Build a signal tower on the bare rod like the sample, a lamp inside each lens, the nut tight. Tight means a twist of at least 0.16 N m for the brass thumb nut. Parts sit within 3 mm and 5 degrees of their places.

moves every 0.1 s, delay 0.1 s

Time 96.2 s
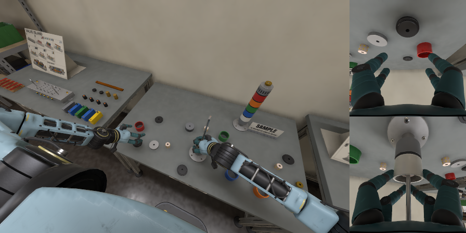C551 R531647329480574564405500469049t518468631i519534631m481505630r481495630e597596241 L446652345538574555417500556080t518549631i519452631m481452631r481548631e386549291

R500502499
R500502499
R500502499
R501502499
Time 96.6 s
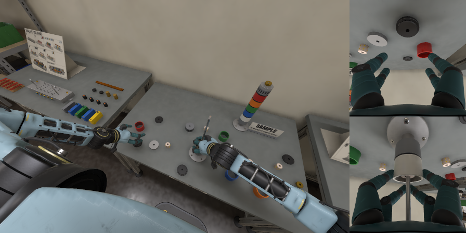C551 R531648329480574564405500469049t518468631i519534631m481505630r481495630e596596241 L446652345538574555417500556080t518549631i519452631m481452631r481548631e386549291

hold
R501502499
R500503499
R500500499
hold
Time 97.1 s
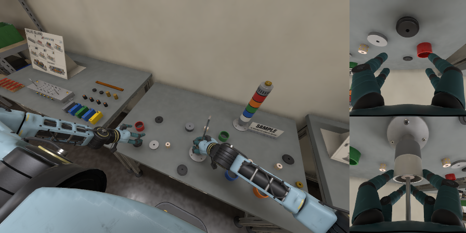C551 R531648329480574564405500469049t518468631i519534631m481505630r481495630e596596241 L446652345538574555417500556080t518549631i519452631m481452631r481548631e386549291

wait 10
Rt500508499i500486498m500489495r500511495
Rt500502500i500497500m500497499r500503499
Rt500499500i500502500m500502500r500498500
Rt500497500i500504500m500503500r500497500
Rt500494500i500506500m500509500r500491500
